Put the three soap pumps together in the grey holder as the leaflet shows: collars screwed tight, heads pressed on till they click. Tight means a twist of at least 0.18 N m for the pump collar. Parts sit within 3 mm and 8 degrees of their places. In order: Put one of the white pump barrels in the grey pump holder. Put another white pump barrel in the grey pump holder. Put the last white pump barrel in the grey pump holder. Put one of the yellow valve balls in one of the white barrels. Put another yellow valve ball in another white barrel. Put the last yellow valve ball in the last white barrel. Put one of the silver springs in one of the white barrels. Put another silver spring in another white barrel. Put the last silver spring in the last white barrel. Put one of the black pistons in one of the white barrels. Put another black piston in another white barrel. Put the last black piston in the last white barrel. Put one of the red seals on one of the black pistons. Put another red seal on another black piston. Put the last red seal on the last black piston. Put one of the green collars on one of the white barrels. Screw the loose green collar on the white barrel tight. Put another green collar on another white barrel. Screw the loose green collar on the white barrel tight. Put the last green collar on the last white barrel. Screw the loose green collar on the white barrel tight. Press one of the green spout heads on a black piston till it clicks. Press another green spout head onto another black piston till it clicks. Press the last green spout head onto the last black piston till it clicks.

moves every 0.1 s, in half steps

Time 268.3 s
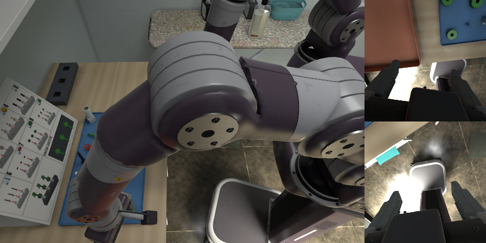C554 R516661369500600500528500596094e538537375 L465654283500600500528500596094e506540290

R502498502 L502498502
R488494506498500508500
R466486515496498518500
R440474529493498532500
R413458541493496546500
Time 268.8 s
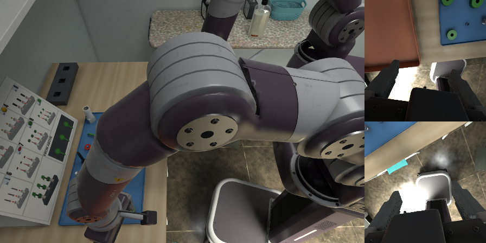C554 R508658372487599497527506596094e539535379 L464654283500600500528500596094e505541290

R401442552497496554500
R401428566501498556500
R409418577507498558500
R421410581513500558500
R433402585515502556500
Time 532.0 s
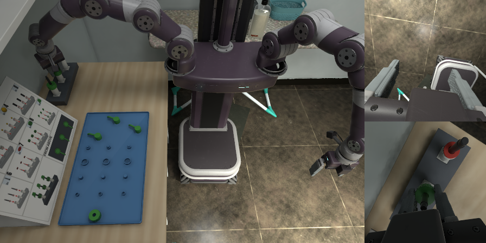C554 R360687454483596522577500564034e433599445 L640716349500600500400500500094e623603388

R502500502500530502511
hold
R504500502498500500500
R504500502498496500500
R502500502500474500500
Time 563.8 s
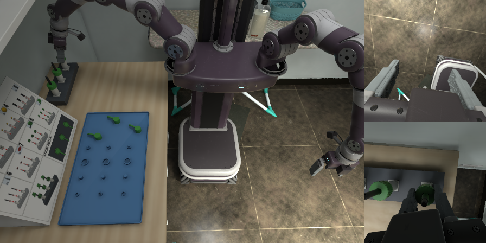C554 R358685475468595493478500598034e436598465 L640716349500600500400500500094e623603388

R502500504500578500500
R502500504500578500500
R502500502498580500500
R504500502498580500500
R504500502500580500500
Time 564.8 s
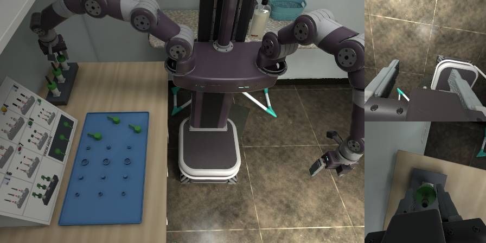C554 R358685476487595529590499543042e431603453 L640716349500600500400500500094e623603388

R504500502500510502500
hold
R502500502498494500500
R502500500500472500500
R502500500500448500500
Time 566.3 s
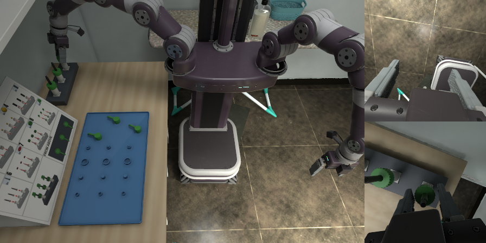C554 R358685475474595481440500580046e435601467 L640716349500600500400500500094e623603388

R504500502500464500500
R504500502500488500500
hold
R502500502500504500500
R502500502500522500493
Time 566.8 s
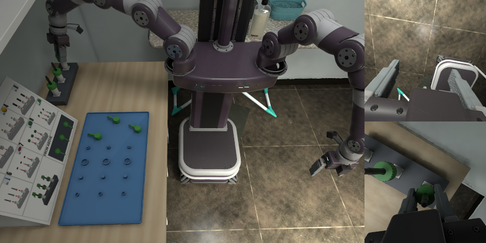C554 R358685475476595479435500576034e434603469 L640716349500600500400500500094e623603388

R502500502500544500500
R502500504500562500500
R502500504500572500500
R502500504500578500500
R502500504498578500500
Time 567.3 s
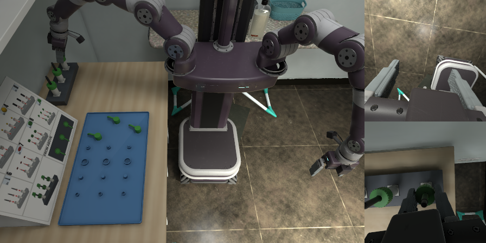C554 R358685475468595498493500600034e437597463 L640716349500600500400500500094e623603388

R504500504498578500500
R504500502500580500500
R502500502500580500500
R502502502498580500500
R504500502498580500500
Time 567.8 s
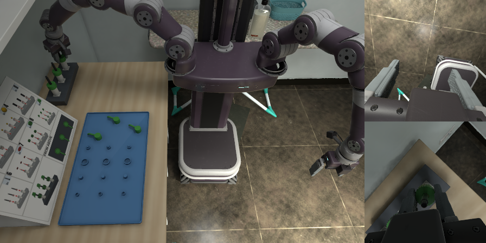C554 R358685476474595519557500582034e435597457 L640716349500600500400500500094e623603388

R504500502500578502500
R504500502500568502500
R502500502500554502514
R502500502498530502511
R502500502498510502500
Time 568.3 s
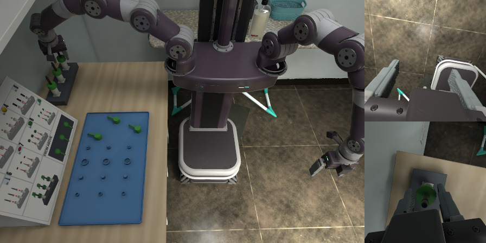C554 R358685476487595530592500539045e430603453 L640716349500600500400500500094e623603388

R504500502
R504500500500496500500
R502500500500474500500
R502500502500448500500
R502498502500426500500
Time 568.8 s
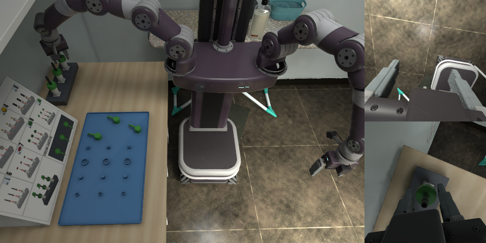C554 R358686476482595527582500557045e432601454 L640716349500600500400500500094e623603388

R502498502498412500500
R502498500498406500500
R502498502500406500500
R502498502500406500500
R502498500498406500500
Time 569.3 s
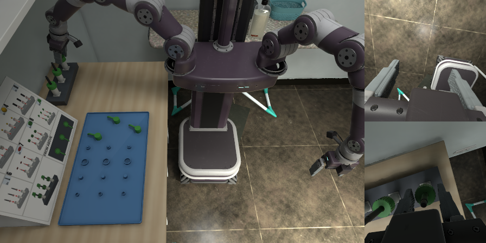C554 R358686475468595504509499600045e437596461 L640716349500600500400500500094e623603388

R502500500498406500500
R502500502498406502500
R502500502498418502500
R504500500500436500483
R504500500500464500500
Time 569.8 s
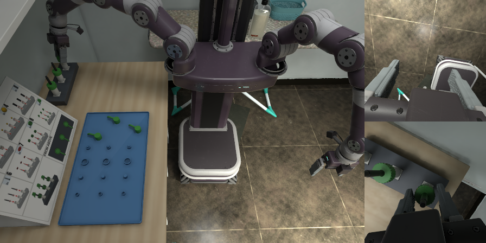C554 R358685475476595478434500575033e434603468 L640716349500600500400500500094e623603388

hold
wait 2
R502500502500500500494
hold
hold
R502500502500522502500
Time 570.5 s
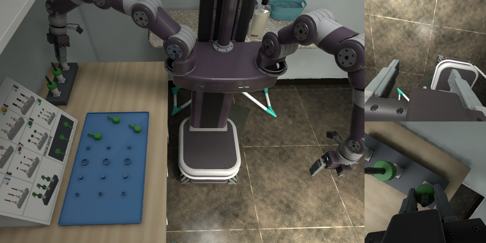C554 R358686475476595478434500575034e434604469 L640716349500600500400500500094e623603388

R502500502500546500500
R502500502500562500500
R502500502500572500500
R502500504500578500500
R502500504500580500500
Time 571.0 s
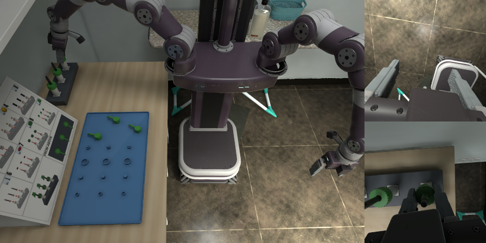C554 R358686475468595498493500600034e437597464 L640716349500600500400500500094e623603388

R502500504498580500500
R504500502498578500500
R504500502500578500500
R504500502500580500500
R502500502498580500500
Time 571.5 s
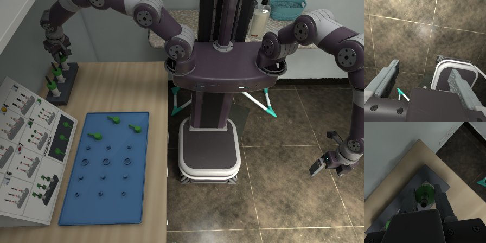C554 R358686476475595521563499577034e435597456 L640716349500600500400500500094e623603388

R502500502498578502500
R504500502500568502500
R504500500500554502514
R502500500498532502512
R502500502
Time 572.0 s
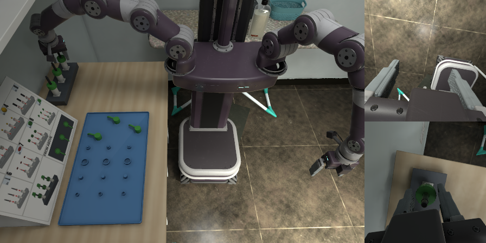C554 R358686476487595530592500539046e430603453 L640716349500600500400500500094e623603388

hold
R504500502500496500500
R502500502500474500500
R502500502500448500500
R502498502500426500500
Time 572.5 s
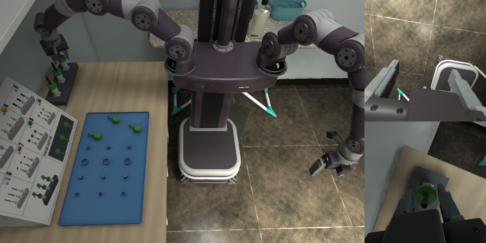C554 R358686476480595526578500563046e432601454 L640716349500600500400500500094e623603388

R502498500498412500500
R502498500498406500500
R502498502500406500500
R502498502500406500500
R502498500498406500500
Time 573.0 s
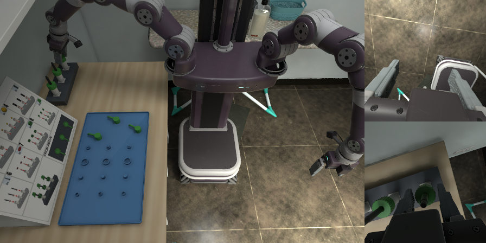C554 R358686475468595501501500600046e437596461 L640716349500600500400500500094e623603388

R502500500498406500500
R504500502498408500500
R504500502498418502500
R504500500500436502482
R504500500500464500500
